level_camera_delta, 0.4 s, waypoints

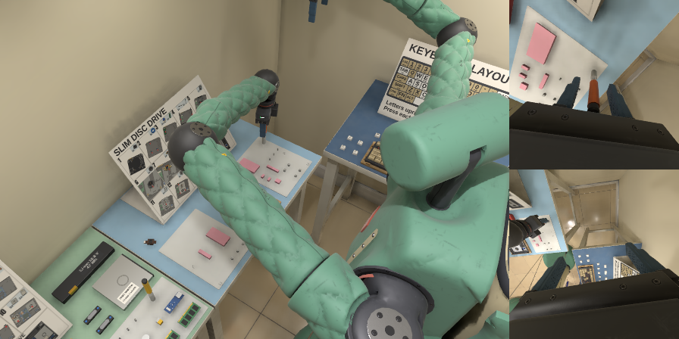R 215 753 1289, 0 100 0, 44 0 90, 110. L 40 1096 1076, 0 100 0, 18 0 98, 50. Camera 1978, 0 78 63, 100 0 0

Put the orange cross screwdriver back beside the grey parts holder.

R500500500 L500497499500500500504
